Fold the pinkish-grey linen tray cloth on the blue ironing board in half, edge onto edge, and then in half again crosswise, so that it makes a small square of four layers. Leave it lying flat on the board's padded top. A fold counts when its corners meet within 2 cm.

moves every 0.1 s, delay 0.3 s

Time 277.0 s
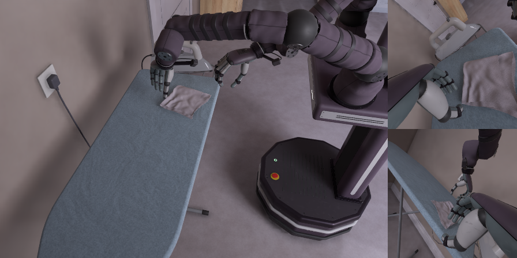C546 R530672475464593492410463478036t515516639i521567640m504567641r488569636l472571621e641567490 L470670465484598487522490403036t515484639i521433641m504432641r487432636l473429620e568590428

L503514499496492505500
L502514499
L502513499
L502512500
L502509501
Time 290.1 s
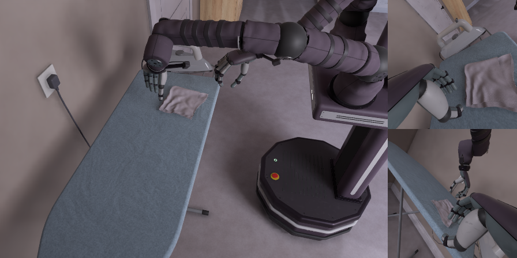C546 R530672475464593492410463478036t515516639i521567640m504567641r488569636l472571621e641568490 L466668461492600495522497402036t515483639i521433641m504432641r487432636l473429620e563601429

L502499500499499501500
L503500499498497501500
L503501497497494502500
L503502497496492502500
L504503496495490503500
L505504496494488504500
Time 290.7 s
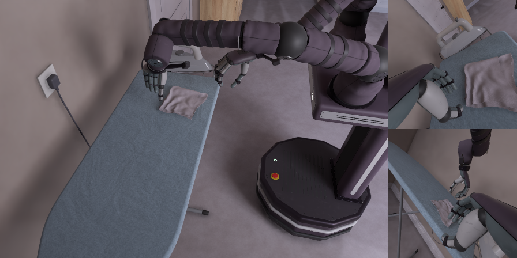C546 R530672475464593492410463478036t515516639i521567640m504567641r488569636l472571621e641568490 L466669461492599495523497403036t515483639i521433641m504432641r487432636l473429620e564600429

L505506494493487505500
L505507494493486505500
L505509494492485506500
L505510495492484506500
L505512495492484506500
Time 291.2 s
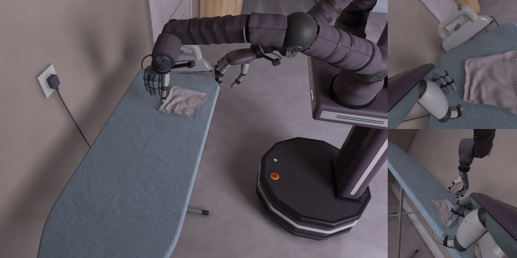C546 R530672475464593492410463478036t515516639i521567640m504567641r488569636l472571621e641568490 L467671458489598486537491407036t515483639i521433641m504432641r487432636l473429620e568592427

L504512496493484505500
L503513496494488504500
L502512497496491504500
L502512497
L502512499498498501500
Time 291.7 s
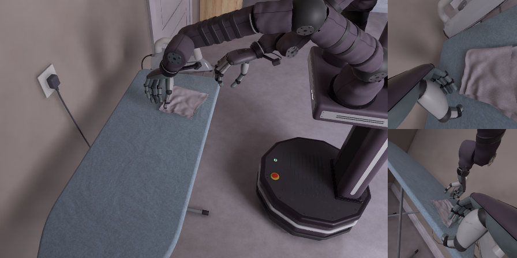C546 R530672475464593492410463478036t515516639i521567640m504567641r488569636l472571621e641568490 L468676455487595473557485419036t515483639i521433641m504432641r487432636l473429620e572583433

L502510500
L502508501
hold
hold
hold
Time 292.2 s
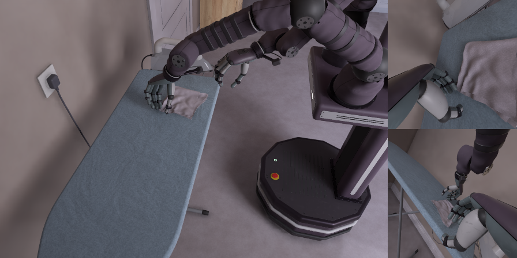C546 R530672475464593492410463478036t515516639i521567640m504567641r488569636l472571621e641568490 L468681454486594468564484425036t515483639i521433641m504432641r487432636l473429620e571582437

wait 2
L501501500
L501502500
L501502500
L501502500
L501501501
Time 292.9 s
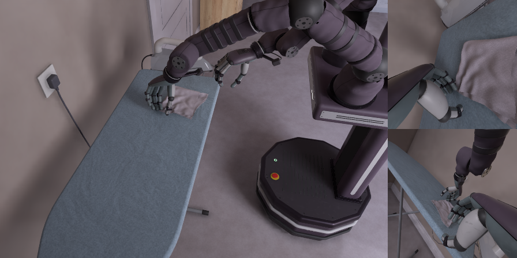C546 R530672475464593492410463478036t515516639i521567640m504567641r488569636l472571621e641568490 L469682454486594468564483425036t515483639i521433641m504432641r487432636l473429620e571582437

L500501502i499499501
hold
L499500503
L498500503
L497500504i501497501
L497500504i501496501
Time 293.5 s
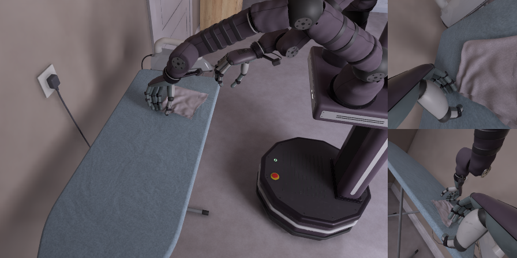C546 R530672475464593492410463478036t515516639i521567640m504567641r488569636l472571621e641568490 L468683454486594468564484425035t515483639i520434640m504432641r487432636l473429620e571583438

L497500504i501495501
L498500504
L498500504i500494501
L498500504
L498500504i500494502
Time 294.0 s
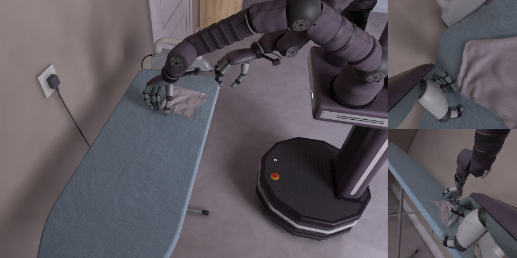C546 R530672475463593492410463478036t515516639i521567640m504567641r488569636l472571621e641568490 L467683455486594468564483425035t515483639i521435640m504432641r487432636l473429620e570584438

Li501494502
L499500503
Li501494501
hold
hold
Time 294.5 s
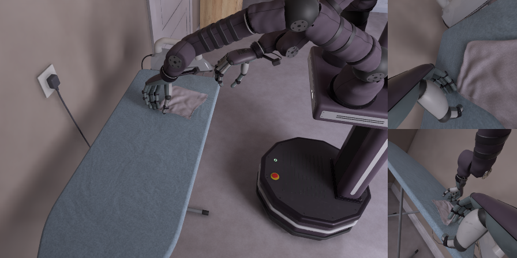C546 R530672475463593492410463478036t515516639i521567640m504567641r488569636l472571621e641568490 L466682456486594468564483425036t515483639i521433641m504432641r487432636l473429620e569585439

hold
L501501502
L500501503
L499501505
L497500507
L497501507
L497501506
Li500494502
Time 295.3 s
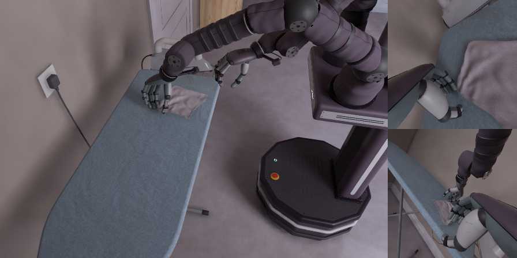C546 R530672475463593492410463478036t515516639i521567640m504567641r488569636l472571621e641568490 L465683456486594468564484425036t515483639i521433640m504432641r487432636l473429620e569585439

L500500503
hold
hold
hold
L501499502
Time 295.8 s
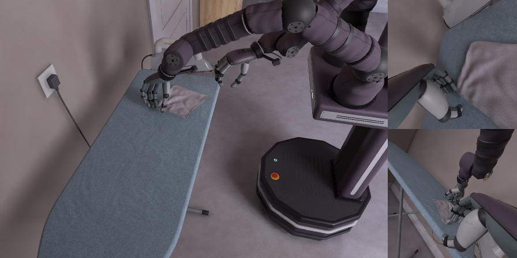C546 R530672475463593492410463478036t515516639i521567640m504567641r488569636l472571621e641568490 L464682458486594468564484425036t515483639i521433641m504432641r487432636l473429620e568586440

L501498502
L501495502
L501493501i501495501
L501489501501502500500
L500486501503505499500i500501500
L500484501505508498500i500505499
L500484502507511496500
R501499501 L500485503508512496500i500503499
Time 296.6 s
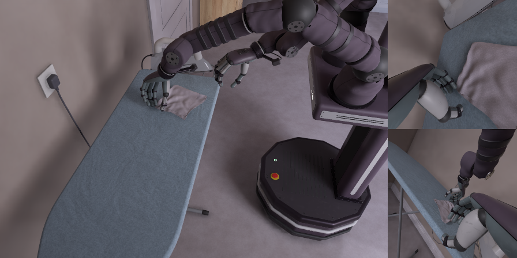C546 R530672475464593492410463478036t515516639i521567640m504567641r488569636l472571621e641568490 L464681459486594468563483424039t515483639i522427642m504432641r487432636l473429620e568586440

L500485504509513495500
L500486504509513496500
L500488504508513496500
L500490503508512496500
L500492502507511496500
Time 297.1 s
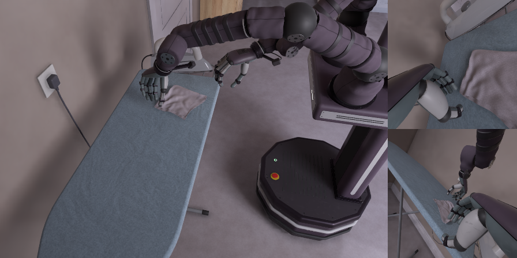C546 R530672475464593492410463478036t515516639i521567640m504567641r488569636l472571621e641568490 L463675460487597479551488415036t515483639i521432641m504432641r487432636l473429620e567590432

hold
hold
hold
hold
hold
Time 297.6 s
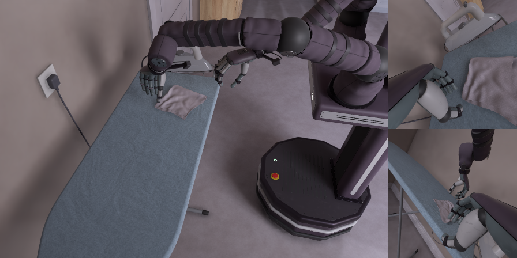C546 R530672475464593492410463478036t515516639i521567640m504567641r488569636l472571621e641567490 L463672461489599491536495407036t515483639i521432641m504432641r487432636l473429620e564598429

hold
hold
L501498502
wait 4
L502499503501500500500
L503498505
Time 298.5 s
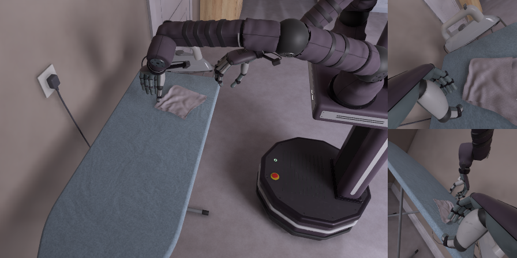C546 R530672475464593492410463478036t515516639i521567640m504567641r488569636l472571621e641567490 L463671462490599492535496407036t515483639i521432641m504432641r487432636l473429620e564598429

L504498509502500500500
L505498512502500501500
L507498517503499501500
L509498521504499501500
L511498525505499501500
L512498528505499501500
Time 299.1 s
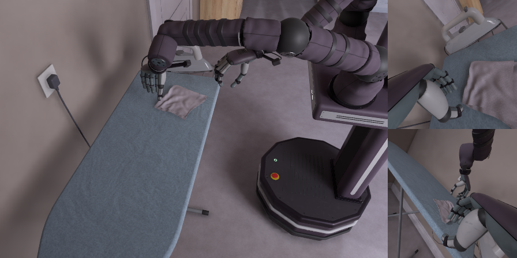C546 R530672475464593492410463478036t515516639i521567640m504567641r488569636l472571621e641567490 L464671465490599494535498406036t515483639i521432641m504432641r487432636l473429620e564598429

L513499531506499501500
L514501533506499501500
L514502534506499501500
L515503534506498501500
L514506532507498501500
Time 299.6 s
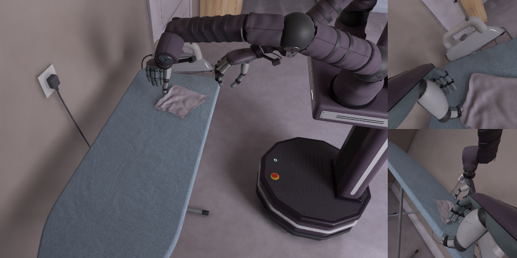C546 R530672475464593492410463478036t515516639i521567640m504567641r488569636l472571621e641567490 L467671476488599500537505407036t515483639i521432641m504432641r487432636l473429620e566594429

L514508529507499501500
L512510524505499501500
L510511521504499501500
L508512518
L507512514
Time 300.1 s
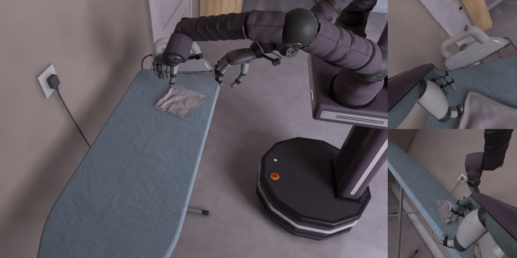C546 R530672475464593492410463478036t515516639i521567640m504567641r488569636l472571621e641567490 L472673489487599509539514409036t515483639i521432641m504432641r487432636l473429620e568591429

L505512510
L504511508
L503509505
L502506503
hold
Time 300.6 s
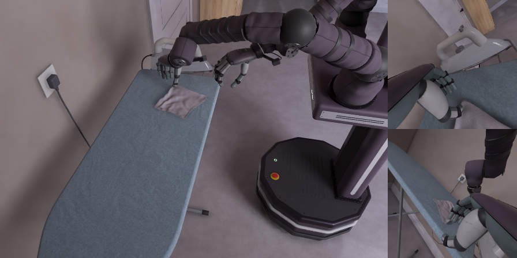C546 R530672475464593492410463478036t515516639i521567640m504567641r488569636l472571621e641568490 L475679495486598512539516409036t515483639i521432641m504432641r487432636l473429620e567592430

hold
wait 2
L501500501
L501502501
L501504501
L501504501
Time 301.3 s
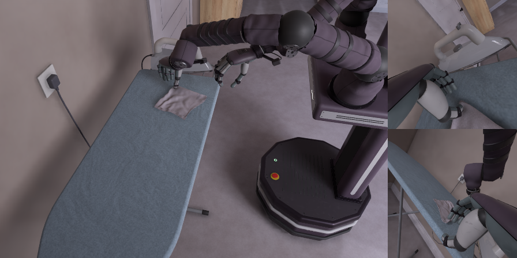C546 R530672475464593492410463478036t515516639i521567640m504567641r488569636l472571621e641568490 L475681496486598512539516409036t515483639i521432641m504432641r487432636l473429620e566593430

L501503501
L501502501
L501502501
L502501502
hold
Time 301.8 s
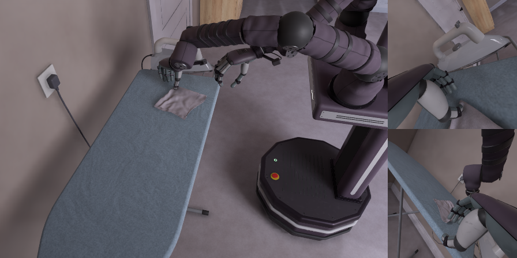C546 R530672475464593492410463478036t515516639i521567640m504567641r488569636l472571621e641568490 L475683496486598512539516409036t515483639i521432641m504432641r487432636l473429620e566594430

L503500502t499500501
L503500503
L504500503
hold
L503500503t501500500
L503500503t502500500
hold
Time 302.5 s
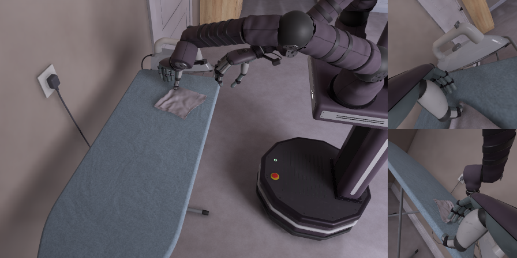C546 R530672475464593492410463478036t515516639i521567640m504567641r488569636l472571621e641568490 L476682496486598511539516409036t514484640i521432641m504432641r487432636l473429620e566593430

Lt503500500
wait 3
L502499502t502500500
L502497502
L502495502t502500500
L501492501
L501490501
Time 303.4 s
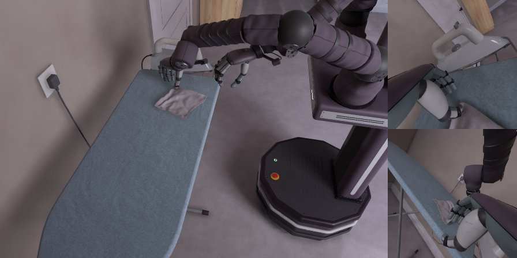C546 R530672475464593492410463478036t515516639i521567640m504567641r488569636l472571621e641568490 L476682497486598511539516409036t515484640i521432641m504432641r487432636l473429620e566593431

L501490500t499500500
L502490498
L503489496
L503487492498499500500t499500500
L504486490496499501500
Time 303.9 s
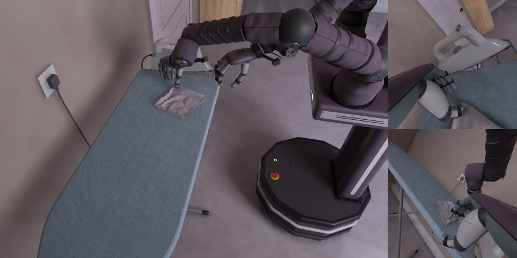C546 R530672475464593492410463478036t515516639i521567640m504567641r488569636l472571621e641568490 L476680497486598512539516409036t516484640i521432641m504432641r487432636l473429620e567592430

L505485485494498501500
L507486481493497501500
L509487475492496501500
L510488471491496501500
L512490467490496501500
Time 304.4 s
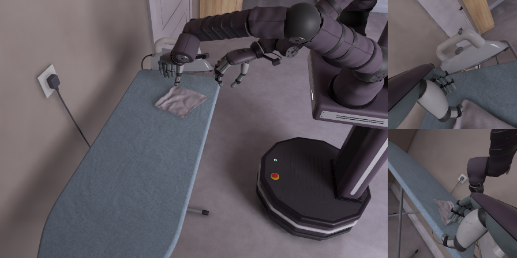C546 R530672475464593492410463478036t515516639i521567640m504567641r488569636l472571621e641568490 L477675494485599508540514409036t515483640i521432641m504432641r487432636l473429620e569587430

L513492463489495502500
L514495459489495502500
L515497457489495502500
L515501456489496501500
L515503458489496501500
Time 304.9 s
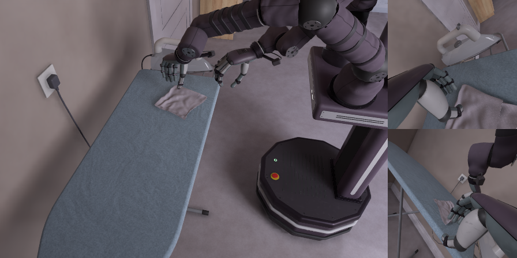C546 R530672475464593492410463478036t515516639i521567640m504567641r488569636l472571621e641568490 L481671481484599495545503411036t515483640i521432641m504432641r487432636l473429620e576578430

L515506461490496501500
L513508464490496501500
L512510468492496501500
L510511473493497501500
L509513477
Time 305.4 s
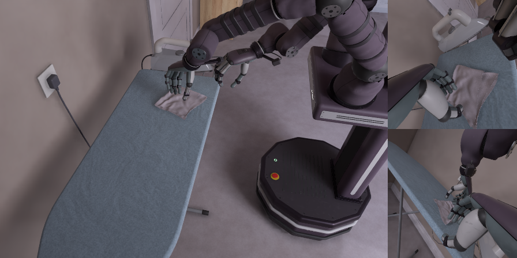C546 R530672475464593492410463478036t515516639i521567640m504567641r488569636l472571621e641568490 L486672462482596479551491414036t515483640i521432641m504432641r487432636l473429620e584570429

L507513482
L506514486
L504513490
L503511494
L502509496
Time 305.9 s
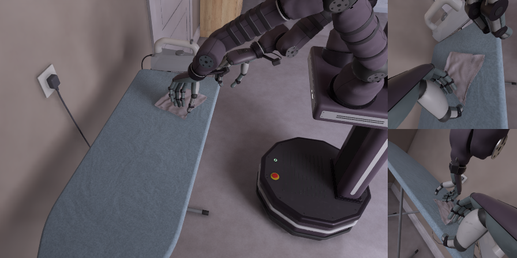C546 R530672475464593492410463478036t515516639i521567640m504567641r488569636l472571621e641568490 L490677451483594471554484417036t515483640i521432641m504432641r487432636l473429620e586568430

L501506498
hold
L501500501
hold
hold
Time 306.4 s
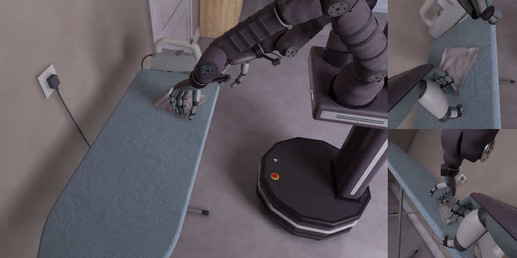C546 R530672475464593492410463478036t515516639i521567640m504567641r488569636l472571621e641567490 L491682447483594471554484417036t515483640i521432641m504432641r487432636l473429620e585570428

Li499500500
hold
L501500500
hold
hold
L501499500i501500500
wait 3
L502500499
L501500498
L501499498
L501499497i500499501
hold
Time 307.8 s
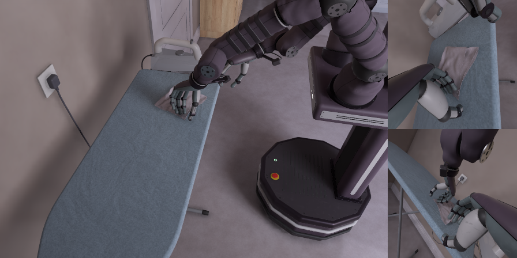C546 R530672475464593492410463478036t515516639i521567640m504567641r488569636l472571621e641568490 L491682447482594471554484417036t515483640i521433640m504432641r487432636l473429620e584570428

L501499497
L501499497
hold
L501499498i500501500
hold
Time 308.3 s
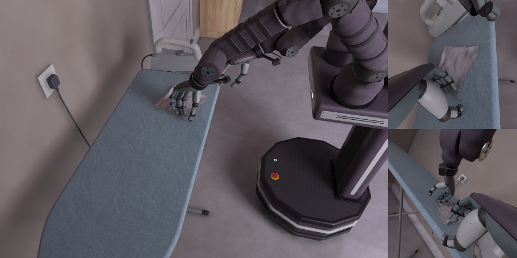C546 R530672475463593492410463478036t515516639i521567640m504567641r488569636l472571621e641568490 L491682446482594471554484417036t515483640i521432641m504432641r487432636l473429620e585570427

hold
hold
L501497501
L501496501
L501493501i500500499
L501491501
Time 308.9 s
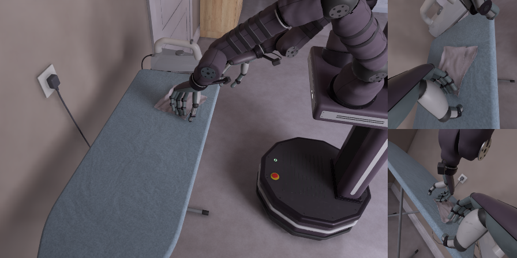C546 R530672475464593492410463478036t515516639i521567640m504567641r488569636l472571621e641568490 L491682445483594471554484417036t515483640i521432641m504432641r487432636l473429620e585570427

L501489501
L500488501
L499486502i500500501
L496484504500501500500
L493483506502503499500
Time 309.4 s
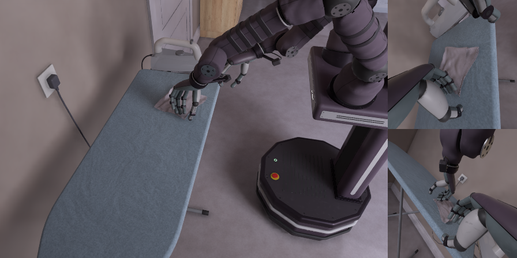C546 R530672475464593492410463478036t515516639i521567640m504567641r488569636l472571621e641567490 L491680445482594471554484417036t515483640i521433640m504432641r487432636l473429620e586569427

L490483508504506497500
L485484510506508495500
L482486512507509495500
L477488516507509495500
L474490518507510495500
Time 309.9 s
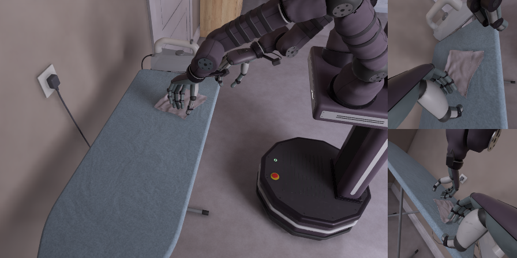C546 R530672475463593492410463478036t515516639i521567640m504567641r488569636l472571621e641567490 L489674447483595473552485416036t515483640i521433641m504432641r487432636l473429620e586569425

L471492519507510495500
L470495519507510494500
L470496518507509495500
L472497517507509495500
L475498516506508496500
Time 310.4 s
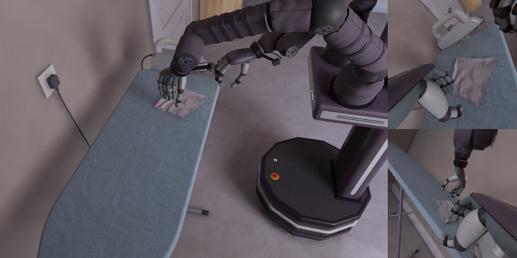C546 R530672475463593492410463478036t515516639i521567640m504567641r488569636l472571621e641567490 L479670453487598484539490408036t515483640i521433641m504432641r487432636l473429620e578580422

L478499514505507496500
L481500512504506497500
L486500509504505498500
L492500505
L497500502
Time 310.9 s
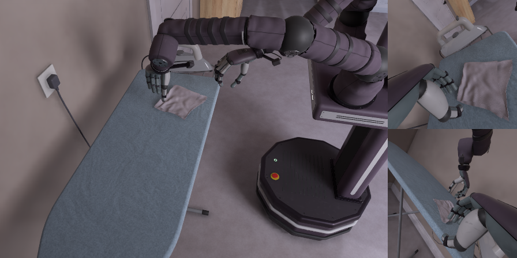C546 R530672475463593492410463478036t515516639i521567640m504567641r488569636l472571621e641567490 L467669461493600495525497403036t515483640i521433641m504432641r487432636l473429620e563600430

L500499501500500500500
hold
hold
hold
L502499503
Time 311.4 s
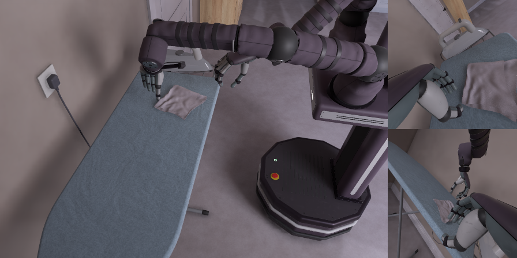C546 R530672475463593492410463478036t515516639i521567640m504567641r488569636l472571621e641567490 L464669463495600498522499402036t515483640i521433641m504432641r487432636l473429620e560606434

L503499506501499500500
L504498510501498501500
L505498512502498501500
L507499516502497501500
L509499520503496502500
L510500525504496502500
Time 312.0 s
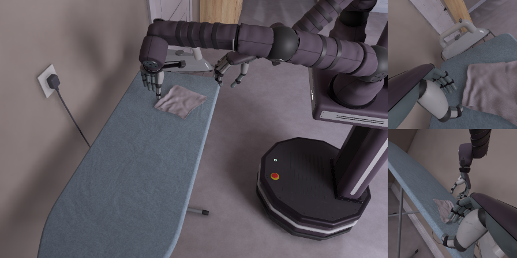C546 R530672475464593492410463478036t515516639i521567640m504567641r488569636l472571621e641567490 L464669464495600498523500403036t515483640i521433641m504432641r487432636l473429620e560605434

L511500527504495502500
L512502530505495502500
L513503532505495503500
L514504533505494503500
L515506532505494503500
